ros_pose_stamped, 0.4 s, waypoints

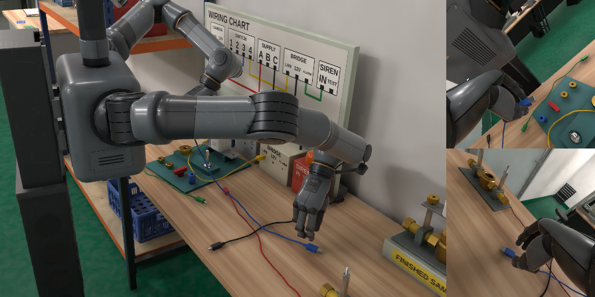R 496 -311 54, 2 -4 -100, -86 -51 0, 25, tips 17 26 124, 25 68 125, 6 68 125, -13 40 66. L 304 96 192, 0 0 -100, 100 7 0, 10, tips 17 -32 123, 24 -58 125, 6 -59 124, -14 -43 56. Base. Camera -59 -1092 747, 33 83 -45, 93 -36 2
right_pose: {position: {x: 0.4965, y: -0.3107, z: 0.0544}, orientation: {x: 0.870, y: -0.493, z: 0.018, w: 0.012}}
right_gripper: {position: 0.0255}
right_thumb: {thumb_x: 0.0165, thumb_y: 0.0258, thumb_z: 0.1237}
right_index: {index_x: 0.0254, index_y: 0.0677, index_z: 0.1248}
right_middle: {middle_x: 0.0056, middle_y: 0.0677, middle_z: 0.1247}
right_ring: {ring_x: -0.0131, ring_y: 0.0400, ring_z: 0.0664}
left_pose: {position: {x: 0.3040, y: 0.0962, z: 0.1920}, orientation: {x: -0.680, y: -0.733, z: 0.001, w: 0.000}}
left_gripper: {position: 0.0104}
left_thumb: {thumb_x: 0.0167, thumb_y: -0.0317, thumb_z: 0.1233}
left_index: {index_x: 0.0245, index_y: -0.0579, index_z: 0.1254}
left_middle: {middle_x: 0.0056, middle_y: -0.0593, middle_z: 0.1239}
left_ring: {ring_x: -0.0136, ring_y: -0.0430, ring_z: 0.0565}
base: {forward: 0.0000, left: 0.0000, turn_left: 0.000}

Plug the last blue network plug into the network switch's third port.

right_pose: {position: {x: 0.4919, y: -0.3186, z: 0.0147}, orientation: {x: 0.880, y: -0.475, z: 0.017, w: 0.013}}
right_thumb: {thumb_x: 0.0167, thumb_y: 0.0261, thumb_z: 0.1238}
right_index: {index_x: 0.0252, index_y: 0.0669, index_z: 0.1248}
right_middle: {middle_x: 0.0056, middle_y: 0.0669, middle_z: 0.1247}
right_ring: {ring_x: -0.0131, ring_y: 0.0400, ring_z: 0.0665}
left_pose: {position: {x: 0.3040, y: 0.0961, z: 0.1920}, orientation: {x: -0.680, y: -0.733, z: 0.001, w: 0.000}}
left_gripper: {position: 0.0000}
left_thumb: {thumb_x: 0.0198, thumb_y: -0.0494, thumb_z: 0.1173}
left_index: {index_x: 0.0235, index_y: -0.0458, index_z: 0.1211}
left_middle: {middle_x: 0.0056, middle_y: -0.0515, middle_z: 0.1201}
left_ring: {ring_x: -0.0135, ring_y: -0.0431, ring_z: 0.0565}
base: {forward: 0.0000, left: 0.0000, turn_left: 0.001}
